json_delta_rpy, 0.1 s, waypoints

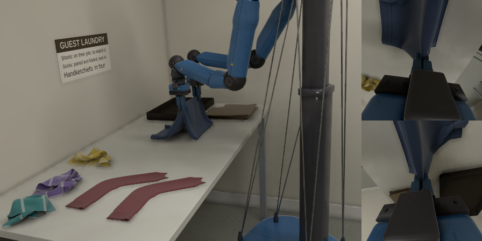R 531 -13 162, 0 0 -100, 96 27 0, 11. L 471 198 162, 2 -7 -100, -96 -27 0, 8. Base. Camera -685 1609 601, 62 -74 -27, -78 -62 -8

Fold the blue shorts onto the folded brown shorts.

{"right": {"position": {"x": 0.0, "y": 0.0, "z": 4.0}, "rotation": {"roll": 0.0, "pitch": -0.2, "yaw": 0.1}, "grip": 0.06}, "left": {"position": {"x": 0.0, "y": 0.0, "z": 4.0}, "rotation": {"roll": -0.3, "pitch": -0.1, "yaw": 0.1}}, "base": {"forward": 0.1, "left": -0.1, "turn_left": 0.0}}
